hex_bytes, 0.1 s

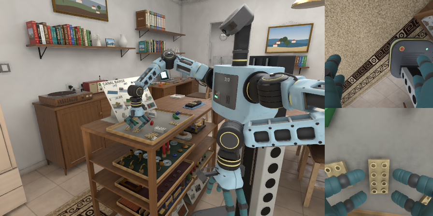R -150 403 985, 0 100 0, 93 0 -37, 35, tips 19 -26 110, 19 25 110, -19 25 110, -19 -25 110. L 175 422 436, 0 100 0, -20 0 98, 112, tips 19 66 131, 19 -66 131, -19 -66 131, -19 66 131. Base. Camera 421, 0 27 96, 100 2 0

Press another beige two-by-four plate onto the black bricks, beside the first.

7FE7FD835800800800AFA800800800800800800800800800800800800800800800800800800000800800800800800800800800800800800800800800800
